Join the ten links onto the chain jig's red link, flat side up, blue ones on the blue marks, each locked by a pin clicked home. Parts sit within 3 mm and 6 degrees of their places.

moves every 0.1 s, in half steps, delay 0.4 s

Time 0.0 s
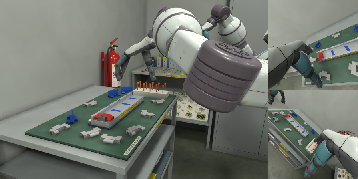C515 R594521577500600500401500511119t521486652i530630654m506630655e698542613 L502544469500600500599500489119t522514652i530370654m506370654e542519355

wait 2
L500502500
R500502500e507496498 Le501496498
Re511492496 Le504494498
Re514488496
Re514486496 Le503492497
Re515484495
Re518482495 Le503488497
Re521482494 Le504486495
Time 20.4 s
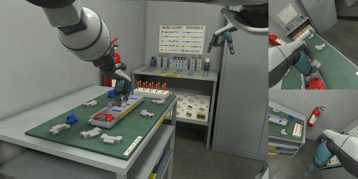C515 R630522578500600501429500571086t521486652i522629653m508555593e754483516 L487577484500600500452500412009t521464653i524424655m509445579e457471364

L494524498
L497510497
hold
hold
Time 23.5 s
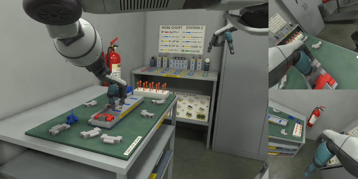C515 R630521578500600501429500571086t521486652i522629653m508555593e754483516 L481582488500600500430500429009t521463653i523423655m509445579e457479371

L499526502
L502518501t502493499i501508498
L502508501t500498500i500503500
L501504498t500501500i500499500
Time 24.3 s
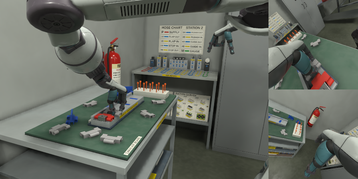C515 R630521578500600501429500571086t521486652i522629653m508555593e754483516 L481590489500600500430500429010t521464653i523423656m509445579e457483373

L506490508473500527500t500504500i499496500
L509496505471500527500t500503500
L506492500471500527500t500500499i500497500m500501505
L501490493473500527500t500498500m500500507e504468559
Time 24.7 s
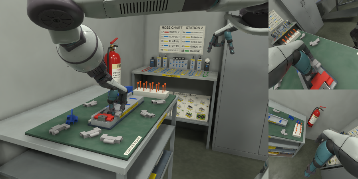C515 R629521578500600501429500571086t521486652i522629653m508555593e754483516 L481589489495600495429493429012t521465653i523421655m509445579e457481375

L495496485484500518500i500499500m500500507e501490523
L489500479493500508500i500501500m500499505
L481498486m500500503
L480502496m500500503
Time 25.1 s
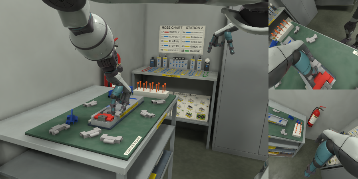C515 R630522578500600501429500571086t521486652i522629653m508555593e754483516 L481588488477594476433466433016t521468653i523417655m509445581e457469390

L482502500
L486500498m500500502
L492500493i500500499m500501502
L495500493i500501499
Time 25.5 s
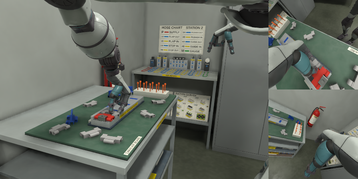C515 R630521578500600501429500571086t521486652i522629653m508555593e754483516 L478587485472591471436460435015t521467653i523417655m509445587e457468392

L497500495i500502499
L500500497
L504492501i499502500
L507480504i499502500
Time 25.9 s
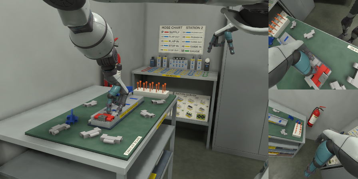C515 R630522578500600501429500571086t521486652i522629653m508555593e754483516 L476587484472591471435460435015t521467653i523416655m509446590e457468391

L507454504e500472494
L506438500498502499500t500502500i500499500e499464489
L500444494498514496500t500504500i499496500m500500501
L494470489498528493500m500500502
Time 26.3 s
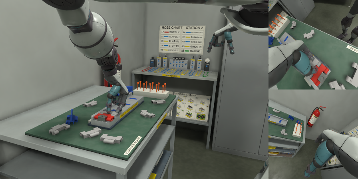C515 R630521578500600501429500571086t521486652i522629653m508555593e754483516 L477586484471591471435460435015t521467653i523417655m509446591e457468390

L489490482497536492500
L485498481497538492500i500499500
L483502480497538492500e501510496
L484502478495538490500e501508498
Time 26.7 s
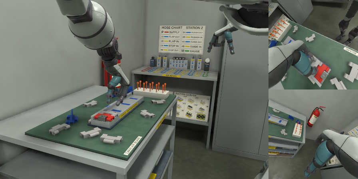C515 R630521578500600501429500571086t521486652i522629653m508555593e754483516 L477576484471592473431460440018t521469653i523415655m509446591e456463388

L486502477497538492500e500508500
L487510475497538492500
L483508477497538492500
L480504477497536492500
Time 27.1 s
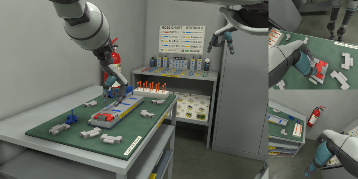C515 R629521578500600501429500571086t521486652i522629653m508555593e754483516 L474575480470593480415464462020t521470653i522414655m509446592e456465385

L481506476495536490500
L483510474497538492500e500506506
L483508477497538492500e501502508
L483506477495538493500e501502508
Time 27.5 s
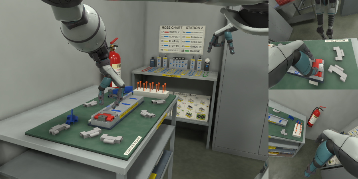C515 R630521578500600501429500571086t521486652i522629653m508555593e754483516 L472576476471595486406469484020t521470653i522414655m509446593e456468384

L481508476495538493500e500506506
L481508476497536492500e500506506
L484506478497530492500
L488506484497524495500
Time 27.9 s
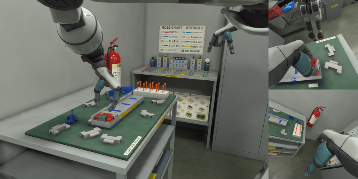C515 R630521578500600501429500571086t521486652i522629653m508555593e754483516 L468578471475596491404476511020t521470653i522414655m509446593e456469384

L494504492498514499500
hold
hold
hold
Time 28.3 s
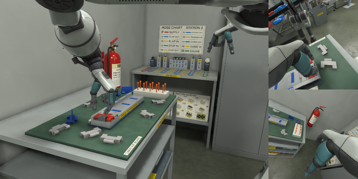C515 R630521578500600501429500571086t521486652i522629653m508555593e754483516 L464579466480598496409483537020t521470653i522414655m509446593e456470384

hold
hold
hold
Re497522500
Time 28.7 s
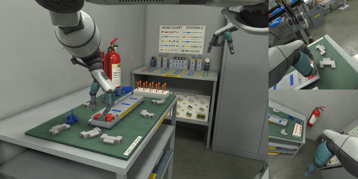C515 R630521578500600501429500571086t521486652i522629653m508555593e754483516 L464580465480598496410483541020t521470653i522414655m509446593e456471385

Re493536502
Re493538502
Re493532502
Re494534500
Re489536504
Re489536501
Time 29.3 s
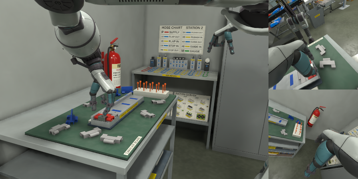C515 R630522578500600501429500571086t521486652i522629653m508555593e753487516 L464580465480598496410483541020t521470653i522414655m509446593e456471385

Re486538504
Re487538502 L499496502
Re489540501
Re485542502
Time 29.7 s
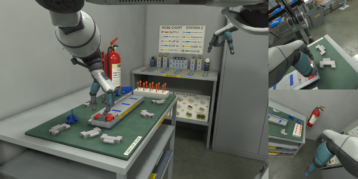C515 R630521578500600501429500571086t521486652i522629653m508555593e752494516 L464580465479598496410483541020t521470653i522414655m509446593e456471385

R498500499e485542502
Re482544503
Re478544504
Re478544504
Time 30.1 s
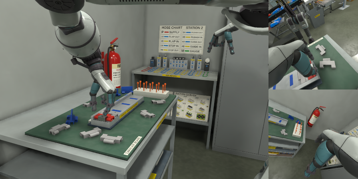C515 R630521578500600501429500571086t521486652i522629653m508555593e749502516 L464580465480598496410483541020t521470653i522414655m509446593e456471385

R499502502e478544504
Re475546504
Re472548505
Re470550503
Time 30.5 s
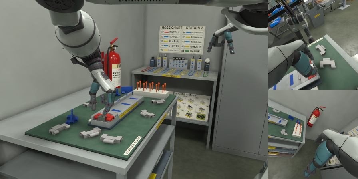C515 R630521578500600501429500571086t521486652i522629653m508555593e745511517 L464579465479598496410483541020t521470653i522414655m509446593e456471385

Re468550504
Re465548504
Re465548504
Re461548505
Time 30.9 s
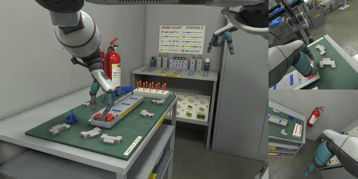C515 R630521578500600501429500571086t521486652i522629653m508555593e740521518 L464580465479598496410483541020t521470653i522414655m509446593e456471385

Re459548504
R497498500500498500500
hold
hold
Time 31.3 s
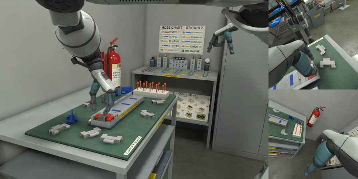C515 R630521578500600501429500571086t521486652i522629653m508555593e733531518 L464580465479598496410483541020t521470653i522414655m509446593e456471385

hold
hold
R500500500
hold
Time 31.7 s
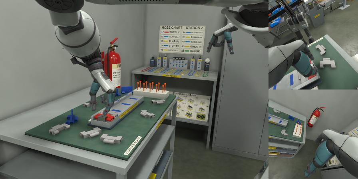C515 R629521578500600501429500570086t521486652i522629653m508555593e728537519 L464580465479598496410483541020t521470653i522414655m509446593e456471385

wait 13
R493494499503504497500t500503501i499489502 L497502495500512497500
R482492500505508494500t500507501i499486502 L492504491497522495500
R455502506505510491500t500510501i500484501 L489506485498530493500
R430518513505510491500t500511500i500488500 L485506481497534492500
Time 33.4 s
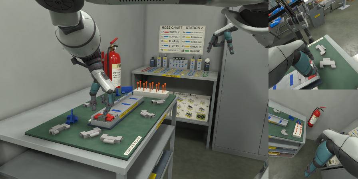C515 R630521578500600500429500570086t521486652i522629653m508555593e728537519 L464580465479598496410483541020t521470653i522414655m509446593e456471385

R419526519505510491500t500510500i500489500 L482506479497536492500e499496504
R419528519504510493500t500510500i500490500e476440570 L482508479497536492500e499494507
R421528521505508494500t500511500i500489500 L482508479498534493500
R422526519505506497500t500512500i500489500e468434567 L483506477498534493500
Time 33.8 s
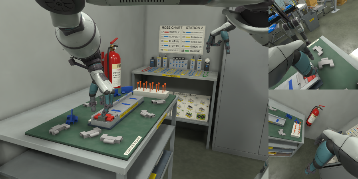C515 R624521579505600503433501574069t522495653i521613654m508555593e728532524 L463581463483599499418487555020t521470653i522414655m509446593e456472385

R430526516505506497500t500512500i501489500e465446558 L484506478497532495500
R440524514504506498500t500511500i501489500e456474547 L486506480497528495500
R441522515504506498500t500511500i501489500e441512536 L485504484497526495500
R433528519503506497500t500510500i501489500 L487512478497530492500
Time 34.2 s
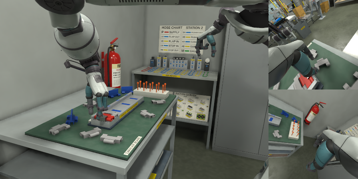C515 R607527583511599506438502579050t522507653i521600654m508555593e723519539 L459582458489599501434492575020t521470653i522414655m509446593e456471386

R422526519504506495500t500510500i501490500 L485510481498534493500
R419530519504506495500t500510500i500496500 L483518480498536493500
R418532518505506494500t500510500i500497500 L485526481498534493500e500502506
R419530519505506494500t500499500i499500500 L488530487498522496500
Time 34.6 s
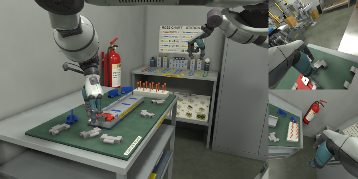C515 R595532586515599508442502582030t522521653i523587654m508555593e713513549 L457584454495600500451497587020t521470653i522414655m509446593e456472385

R419530519505508494500t500501499i501495499m500500498 L495532493498512499500
R421532521505508494500t500501500i500499500m500500499 L498524496
R421530521505506494500t500505500
R422530519505506494500m500500501 L500500500
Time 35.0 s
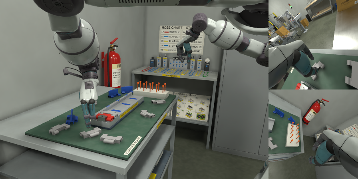C515 R578538590519598509446503584015t522532653i523580655m508555593e692525555 L454587450501600500473500596020t521470653i522414655m509446593e456472385

R422530519505506494500t500504500
R422532519505506494500i500497500m500499500
R421530521504508495500t500501500i500500501m500500501
R421532521504508495500t500501500i500499500m500499500
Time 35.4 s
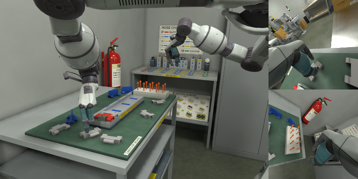C515 R564544594523597510451503587013t522533653i523578654m508555592e671532557 L453591449501600499476501597020t521470653i522414655m509446593e456474386

R421534521507506495500i500501500m500501500
R422534519507506495500e419498495
R422532519505506494500e417494494
R423532521505508494500e414494491
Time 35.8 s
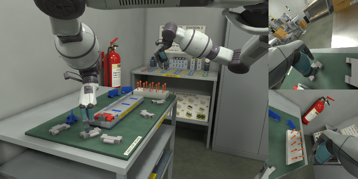C515 R546551598529595511457503590009t522536653i523578655m508554593e652535557 L453591449501600499476501597020t521470653i522414655m509446593e456474386

R422536519505508494500e416496487
R422538519507508495500m500499500
R423538521507506495500
R428544519504506495500e414500467
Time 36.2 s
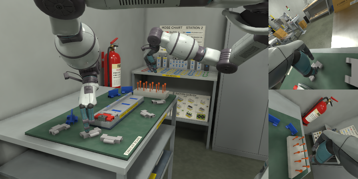C515 R530557602534593513461502592010t522537653i523578655m509555593e634535556 L453591449501600500476501597020t521470653i522414655m509446593e456474387

R437550517504506495500
R455546511
R478536507
R495522503
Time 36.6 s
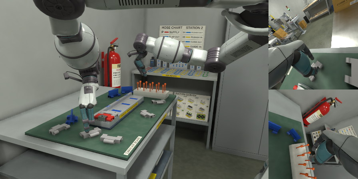C515 R514565606539591513467500594009t522537653i523578655m509554593e615533552 L453591449501600500476501597020t521470653i522414655m509446593e456474386

hold
hold
hold
R499520502 L498524499
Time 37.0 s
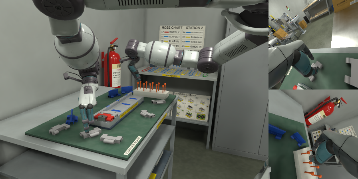C515 R506573608542590513469500595009t522537653i523578655m509554593e603533547 L453591449501600500476501597020t521470653i522414655m509446593e456474386

R498534506t499501500i500498500 L500542500t500498500i500502500
R499536504t499504500i500495500 L500542500t500495500i500505500
R497518503 L497522503502500501500
R500504500t500504500i501495500 L499508502502494501500t500495500i501506500
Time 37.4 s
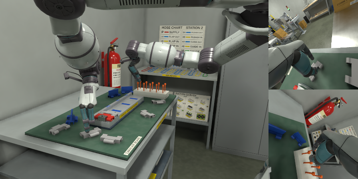C515 R506573608541590514469500595009t522537653i523578655m509554593e604534546 L453591449501600500476501597020t521470653i522414655m509446593e456474386

Rt500504500i500495500 L503502500500490500500t500496500i501506500
Rt500504500i500495500 L503500500500488500500t500496500i501506500
Rt500504500 L500500500500488500500t500501500i500503500e500498500
Rt501502499i501497499 Lt500497499i500503499
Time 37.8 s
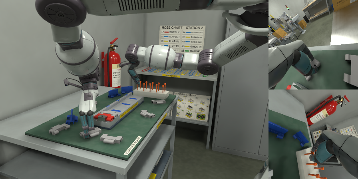C515 R506579609541590514469500595004t521540653i524574655m509554593e603535545 L453599449501600500476500597014t521466653i523418655m509446593e457478388

Rt501506498i501494497m500500497 L499500502t501493498i501506498m500500497
Rt501509497i501491496m500499496 Lt501490497i501508497m500501496
R500494500i501491497 L500496500t501491498
R500480500m500500496 L500490500t501491498i501508498m500500496
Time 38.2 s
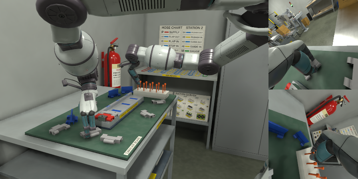C515 R506579609541590514469499595000t521542654i524571656m509554593e603536545 L453599449500600500468501595010t521465653i524422655m509446593e457479388

R500464500m500500496 L500478500m500500496
R500444500m500500496 L500444500m500500496
R501432496502502501500m500500496 L500416500i501509498m500500496e497454473
R508436473499508513500 L500414500e498452475
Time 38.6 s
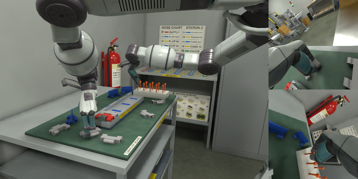C515 R506579609541590514469500595000t521543653i524570655m509553589e603536545 L453598449501600500468501595008t521463653i524423654m509447589e457479388

R516462445497514524500m500500496 L503438497m500500496e499468483
R518488422496516531500 L501470498e499486492
R511500411498518536500t502508498m500501497 Lt501491498m500499497
R506506402498518536500e542562468 L499498502
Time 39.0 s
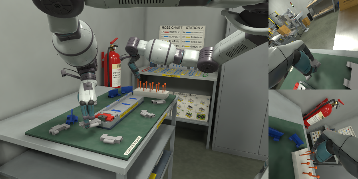C515 R506566608539591514469498595000t521543653i524570655m509554584e603533547 L453585450500600500468500595008t521463653i523423655m509446584e456473385

R506512393497518534500e537564461
R505514388497518534500m500501498e532566451 Lm500499499
R505514388497518534500
R504518386498518533500
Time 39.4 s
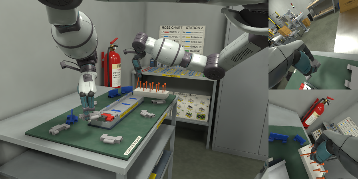C515 R508564592517598510481494598000t521543653i524570655m509554580e612542544 L453579449500600500468500595008t521463653i523423655m509446580e456469382

R504520386498518533500
R504522386497518534500e526562427
R502520385497516534500e528558426
R504522386498516533500e526556422
